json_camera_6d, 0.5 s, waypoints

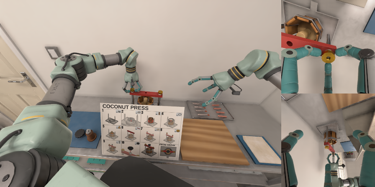R 321 -6 557, -50 48 72, -75 17 -64, 130, tips 0 -73 147, 63 36 147, -63 36 147. L -56 -21 713, 0 76 65, -79 40 -47, 37, tips 0 27 133, 23 -13 132, -23 -13 133. Base. Head 26 40. Camera 641, 0 -76 -65
{"right": {"position": [0.321, -0.006, 0.557], "rotation": [0.427, 0.863, -0.271, -0.752, 0.173, -0.636], "gripper": 0.130, "thumb": [0.000, -0.073, 0.147], "index": [0.063, 0.036, 0.147], "middle": [-0.063, 0.036, 0.147]}, "left": {"position": [-0.056, -0.021, 0.713], "rotation": [0.615, 0.511, -0.601, -0.789, 0.401, -0.466], "gripper": 0.037, "thumb": [0.000, 0.027, 0.133], "index": [0.023, -0.013, 0.132], "middle": [-0.023, -0.013, 0.133]}, "base": [0.000, 0.000, 0.000], "head": [0.451, 0.700]}

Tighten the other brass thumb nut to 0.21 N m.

{"right": {"position": [0.321, -0.006, 0.557], "rotation": [0.427, 0.863, -0.271, -0.752, 0.172, -0.637], "gripper": 0.129, "thumb": [0.000, -0.073, 0.146], "index": [0.063, 0.036, 0.147], "middle": [-0.063, 0.037, 0.147]}, "left": {"position": [-0.057, -0.021, 0.714], "rotation": [0.599, 0.517, -0.611, -0.801, 0.390, -0.455], "gripper": 0.028, "thumb": [0.000, 0.022, 0.133], "index": [0.019, -0.011, 0.132], "middle": [-0.019, -0.011, 0.133]}, "base": [0.000, 0.000, 0.000], "head": [0.450, 0.700]}
